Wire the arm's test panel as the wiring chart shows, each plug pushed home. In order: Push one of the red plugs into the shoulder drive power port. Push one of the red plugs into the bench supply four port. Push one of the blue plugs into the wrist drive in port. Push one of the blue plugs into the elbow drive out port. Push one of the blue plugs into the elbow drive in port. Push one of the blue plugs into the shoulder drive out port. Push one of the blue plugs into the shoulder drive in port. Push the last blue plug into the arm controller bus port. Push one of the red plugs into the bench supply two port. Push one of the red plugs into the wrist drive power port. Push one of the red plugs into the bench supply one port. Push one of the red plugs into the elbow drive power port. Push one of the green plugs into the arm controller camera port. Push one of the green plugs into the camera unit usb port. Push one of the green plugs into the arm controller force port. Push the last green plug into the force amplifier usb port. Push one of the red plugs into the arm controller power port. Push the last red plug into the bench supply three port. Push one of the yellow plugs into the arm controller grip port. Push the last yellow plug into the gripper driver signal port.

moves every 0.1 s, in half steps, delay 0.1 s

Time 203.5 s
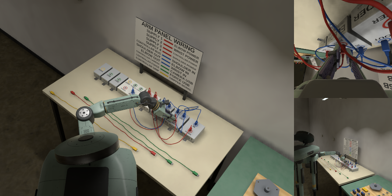C548 R563872552574568499499502600015e434839520

hold
R500494500
R502488500
R502482500502500504500
R502482500504500506500
R502494500502500506500
R504502500
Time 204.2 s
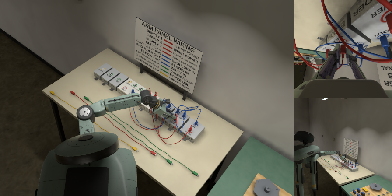C548 R564869552572570501499500600015e436836520

R512502499
R524500499e520492503
R528500501e522490503
R528500501
R516500499
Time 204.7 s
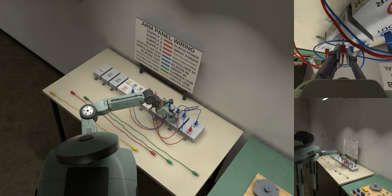C548 R569869552571571500499500600015e441834521

R504500500
R486498501
R476496501
R472494499
R472494499
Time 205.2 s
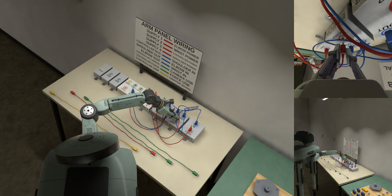C548 R567868552571570501499500600015e438834521

R482496499
hold
hold
hold
hold
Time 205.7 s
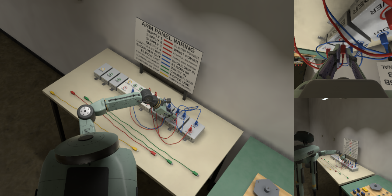C548 R564868551571570500499500600015e436835520

R494502500
R490504500500500498500
R492508500
R500510500
R512506501
R524500501
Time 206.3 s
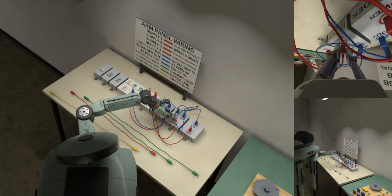C548 R563870551572570500499500600015e435836520

R532500501e528490505
R532500501502500500500
R530500501
R528500501
R518500499
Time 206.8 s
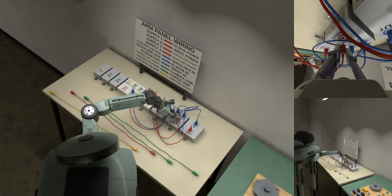C548 R571869552572570501499500600015e443835522

hold
R500500500
hold
hold
hold
R500492500
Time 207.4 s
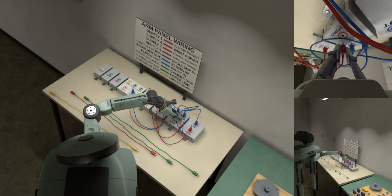C548 R573869552572570501499500600015e444835522

R498486500
R484488499
R468494499
R460500500
R462502500
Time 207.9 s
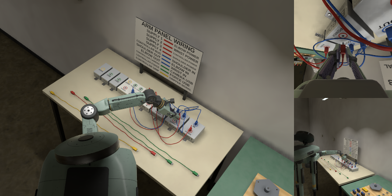C548 R567867552572570501499499600015e438835521

R476506499
R492510500e494498498
R500512500
R502510500
R500512500
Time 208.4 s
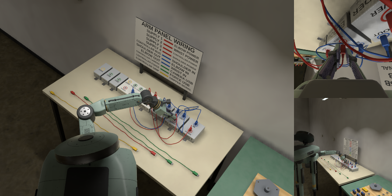C548 R564870551572570501499500600015e435835520

R500514500
R500518500
R500522500
R500526500
R500530500
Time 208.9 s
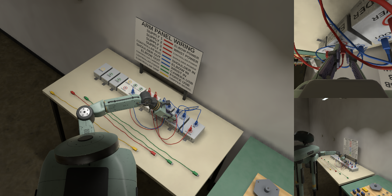C548 R564872551573568501499499600015e434838520

hold
R500520500
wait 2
R500508500
R500500500
R500498500
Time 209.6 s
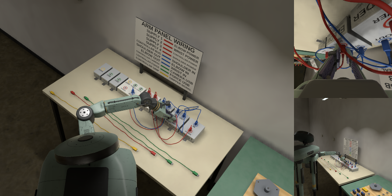C548 R564873552572569501499499600015e435838520

hold
hold
R500502500
R500506500500500500513
hold
hold
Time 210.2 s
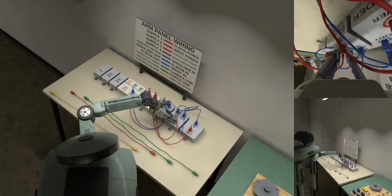C548 R564873552572570501499500600018e435838521

hold
R498496498
R488474499
R478450499e484470491
R468434495
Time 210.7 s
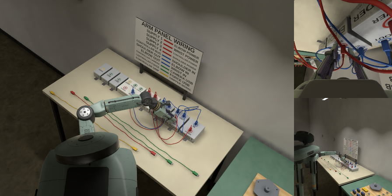C548 R562870551572570501499500600028e433835520

R462430492
R453430486
R445428480
R443434477
R447444474e457474474
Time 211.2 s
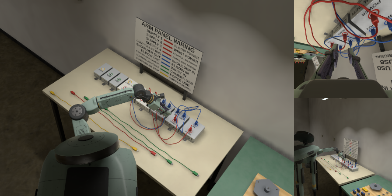C548 R550850548572570501499499600028e423828514

R453458472
R459470474
R475484485
R492494494
hold
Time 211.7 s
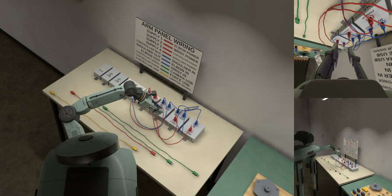C548 R540842542572570501499499600028e415825509

hold
B501500500
B507500500
B519500500
B533500500
B545499500
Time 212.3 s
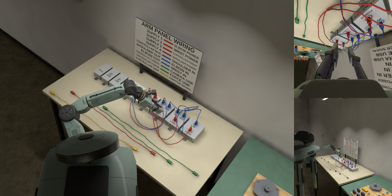C548 R540841547572570501499499600028e415825517

B553499499
B559499499
B561499500
B561499500
B559499500
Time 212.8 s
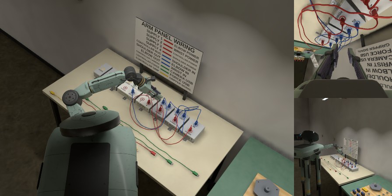C548 R539842578572570501499500600028e414825549

B552499499
B542500499
B531500500
B517500500
hold
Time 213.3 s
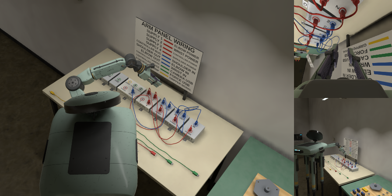C548 R538842602572570500500500600028e413825570

hold
R500498498
hold
hold
hold
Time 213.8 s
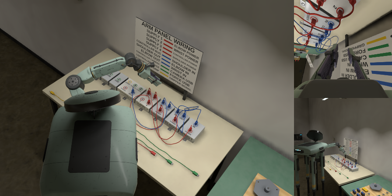C548 R538842602572570501500500600028e413825570

R499498470
R499496440500502500500
R506494418506508502500
R516494403510520504500e500478492
R521496399518536507500
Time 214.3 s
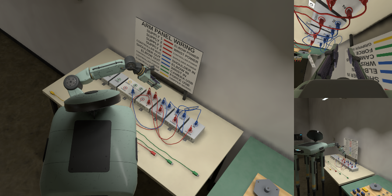C548 R539841588571570499504496600028e411821567

R526496401524550509500
R528498407524558509500
R528498415524558505500
R527498423522560503500e555508528
R525500429520560501500
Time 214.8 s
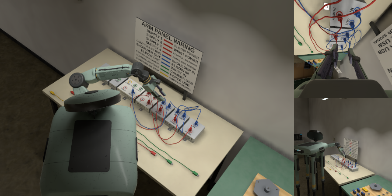C548 R546840562562576484550477583028e423822574

R525498431520560497500
R525500431520560495500
R525500433520560491500
R525500437518560489500
R525500437517560487500e567520515
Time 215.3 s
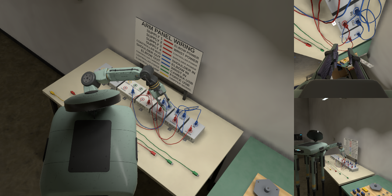C548 R553840544551579466584461537028e441828580

R525502437519560483500e567518511
R525502435519560479500e566522509
R525504437517560477500
R527504437519560475500
R527504435521558471500
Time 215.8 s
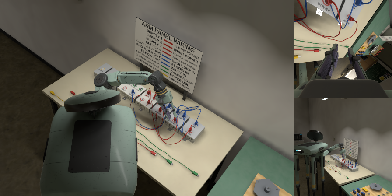C548 R559841526542578453581444480028e460834582

R525504435523556469500
R527504433525556467500e560516495
R529506433526554465500e560510491
R527506433528554463500e561508487
R527508433530552463500e557504485
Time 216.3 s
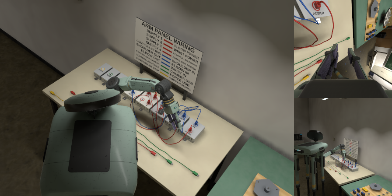C548 R567842508540577450537437432028e477838581

R529510429532552460500
R533512424534552460500
R533514426534550462500
R537520422536550460500
R540526420536550462500e565492467
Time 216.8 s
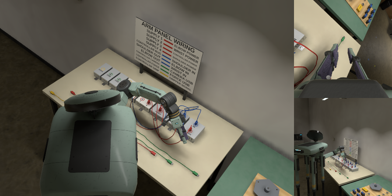C548 R576845488543577454477460411028e495838574

R546538416536550462500e566490461
R550550418534548464500e564496459
R547564432525532475500
R542574450513516485500
R533576474506506494500
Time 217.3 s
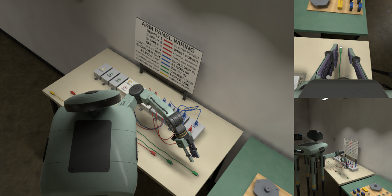C548 R588859467549577459437498422028e511839564

R524570491
R516556501
R510544506e496518504
R504524506e494504504
Re498504502
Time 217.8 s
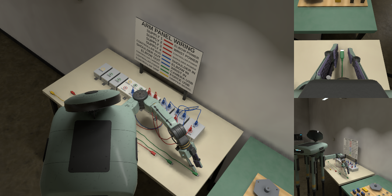C548 R593874465549577459436500423028e512845563

hold
hold
hold
hold
R492518506
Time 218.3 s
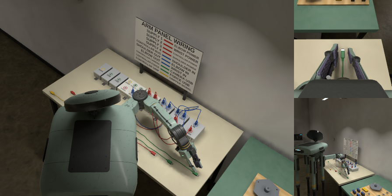C548 R593875466549577459436500423028e512846564

R486536511
R488544509
R494542504
R498534502
R500524500e500506504
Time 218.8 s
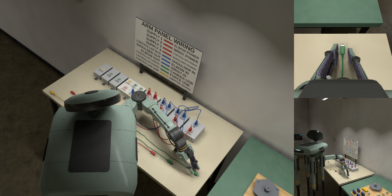C548 R591884467549577459436500423028e510852566

R500510500
hold
R500502500500500500472
hold
hold
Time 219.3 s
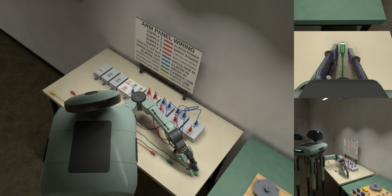C548 R591886467550576459436500423027e509852566

R500502500
hold
hold
hold
hold
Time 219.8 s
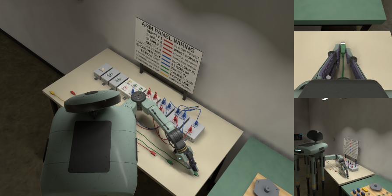C548 R591886467550576459436500423015e509852566

hold
hold
R498474502
R494442508
R489422525498498502500
R480416541496492504500e469462521
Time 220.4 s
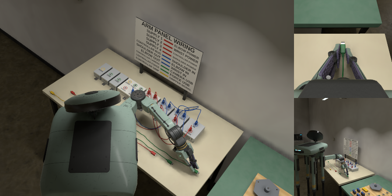C548 R590876470549577459437499423015e508848567

R469414559488482509500e451466530
R461420574479472513500e432476539
R456432586473464519500e420494544
R450438596469458521500
R448450598467454524500
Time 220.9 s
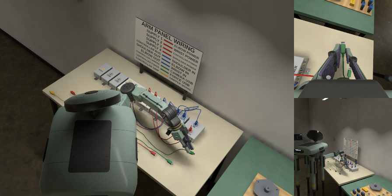C548 R579855491551575458462476411015e489843577

R449460600465452526500
R450466598463452526500e409508524
R450470598463452528500e409508520
R452476594463452528500e413508514
R454478594461452528500
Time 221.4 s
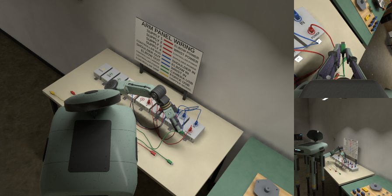C548 R565846517553573456512443419015e465846583

R454480592461452528500
R454484590463452528500
R454486590463452528500
R454488590461452528500e426500493
R454492588461454528500e432496491
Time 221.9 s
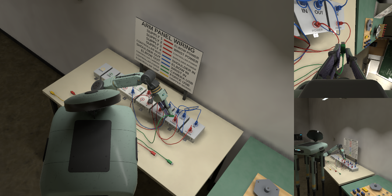C548 R552841542555570455557429459015e444848583

R454492588463454528500
R452492590463454528500
R452494592461456528500
R452498592461456528500e451488486
R450500596461456528500e455482486
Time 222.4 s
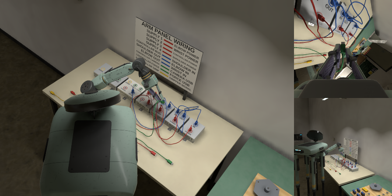C548 R539840567557568453581443515015e429847580

R449502600461456528500e465482488
R447508605461456530500e476484491
R445512609461458528500e480482491
R445516605465462526500e486482493
R445524605467464526500
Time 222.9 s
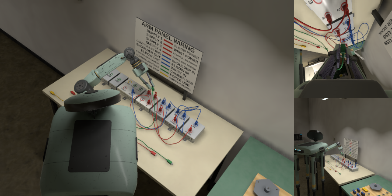C548 R524842595558565451576478561015e423842578

R449530602471468523500
R456540588481476517500
R461548574488484511500
R472554555
R484556537500500502500e508518504
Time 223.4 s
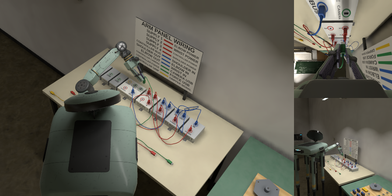C548 R512853618560564451564500577015e425844579

R493552520e502516502
R496542510
R498524504
hold
hold
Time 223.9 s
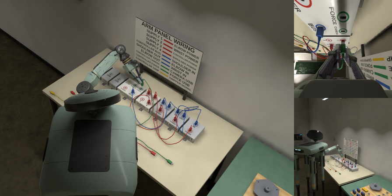C548 R511862621559564451564500577015e425848579

hold
hold
hold
R494516506
R488534511
R488536509
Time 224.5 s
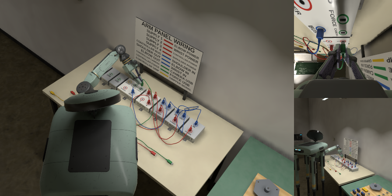C548 R510865622559564451564500577015e425849579

R496528504
R500518500
R500516500
R500516500
R500516500
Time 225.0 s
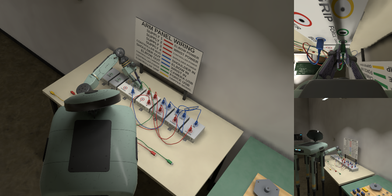C548 R509871622559564451564499577015e425853579

R500518500
R500522500
R502526500
R502528500
hold
